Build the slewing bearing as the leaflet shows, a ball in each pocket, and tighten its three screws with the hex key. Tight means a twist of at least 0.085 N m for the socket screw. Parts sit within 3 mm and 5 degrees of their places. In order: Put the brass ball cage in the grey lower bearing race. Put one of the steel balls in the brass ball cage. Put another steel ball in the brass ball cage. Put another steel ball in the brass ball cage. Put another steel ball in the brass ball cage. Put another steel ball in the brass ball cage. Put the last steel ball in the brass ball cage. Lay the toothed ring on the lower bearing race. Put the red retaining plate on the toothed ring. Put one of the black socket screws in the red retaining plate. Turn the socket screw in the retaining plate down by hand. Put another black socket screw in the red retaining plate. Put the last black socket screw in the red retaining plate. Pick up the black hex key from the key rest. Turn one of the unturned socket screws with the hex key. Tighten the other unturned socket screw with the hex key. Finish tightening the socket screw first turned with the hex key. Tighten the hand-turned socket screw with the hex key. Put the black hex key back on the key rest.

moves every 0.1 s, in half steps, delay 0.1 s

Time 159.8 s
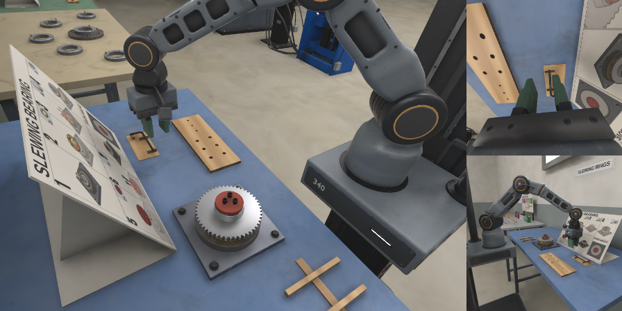C539 R456604395500600500420500441029e531516386

R463524535500510500504
R476526524
R483526517
R489520511
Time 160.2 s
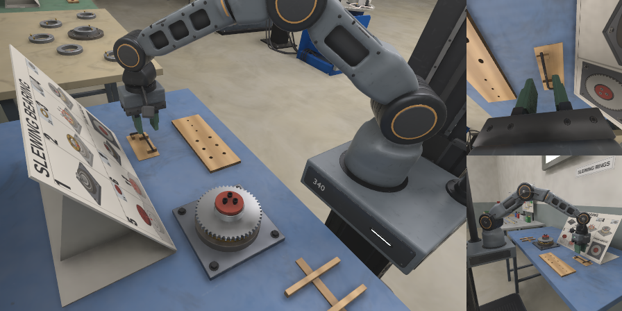C539 R449609403501600499415500447029e525525390

R494514506500500502504
R498506504500500502497
hold
hold
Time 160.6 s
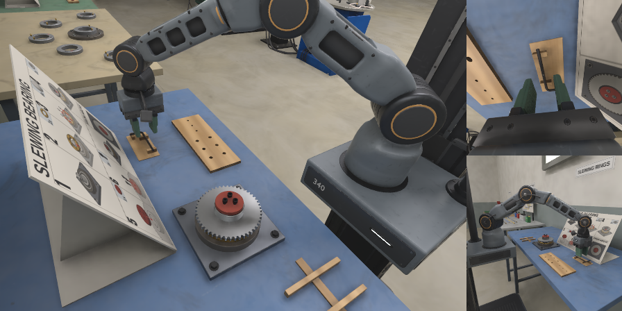C539 R447612405500600499415499447033e523528391

hold
hold
hold
R502510496500500500495
R503520492500502500488
